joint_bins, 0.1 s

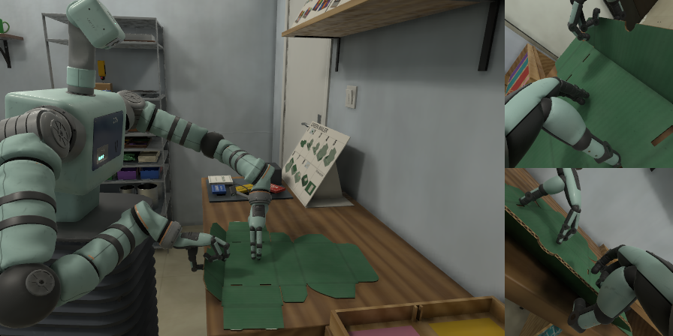R joints 24 53 -58 137 7 -95 109, 403 -170 832, 42 0 -91, 91 1 42, 28, tips 13 11 90, 13 67 91, 5 37 62. L joints 71 26 -66 76 103 -65 -15, 499 -49 821, -1 3 -100, -4 100 3, 81, tips 13 11 103, 18 -88 105, 4 -86 106. Torso joints 230. Camera 490 -896 1276, 0 96 -27, 100 1 2

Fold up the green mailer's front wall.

128 128 128 128 128 128 128 90 128 128 128 128 128 128 128 128 128 128 126 128 124 128 128 125 255 128 128 128 128 128 128 128 127 128 128
